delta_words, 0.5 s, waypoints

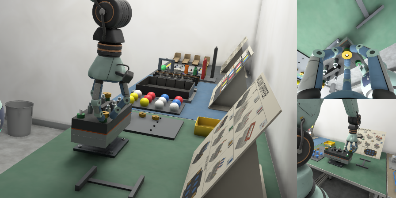R -84 271 886, 0 100 0, -99 0 -12, 28, tips 0 -20 145, 20 6 145, -19 14 146. Base. Camera 401, 3 24 97, 99 -10 0

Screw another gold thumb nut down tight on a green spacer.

R up 13 tipaway 0 open 9t500493501i502507501m496499501
